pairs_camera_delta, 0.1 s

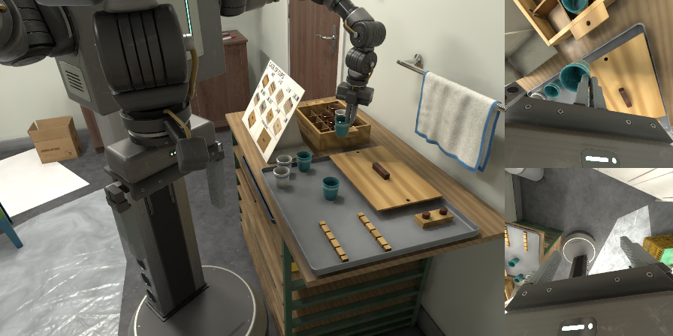R -88 65 450, 7 85 53, -70 42 -58, 110. L 336 -167 1265, -2 82 57, 86 30 -41, 5. Base. Camera 718, -7 -85 -53

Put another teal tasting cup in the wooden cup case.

R: position x=+0 y=+0 z=+0 | L: position x=+0 y=-26 z=+40 rotation rx=+0.1 ry=+0.0 rz=-0.1 grip=-4 | base forward=+0 left=+0 turn_left=+0.0
